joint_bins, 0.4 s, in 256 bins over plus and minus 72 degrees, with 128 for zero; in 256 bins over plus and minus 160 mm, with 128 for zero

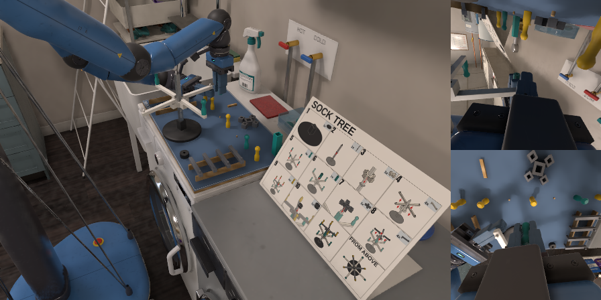R joints -20 40 62 -2 -103 10, 625 -29 1010, -1 -4 -100, 15 -99 4, 16. L joints 1 16 53 101 -62 67, 613 27 970, 50 -86 0, 86 50 0, 0. Torso joints 793. Base. Camera 174 -983 1570, 35 71 -62, 90 -44 0

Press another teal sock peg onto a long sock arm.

121 133 130 132 121 126 0 128 128 128 128 128 128 0 128 128 128 128
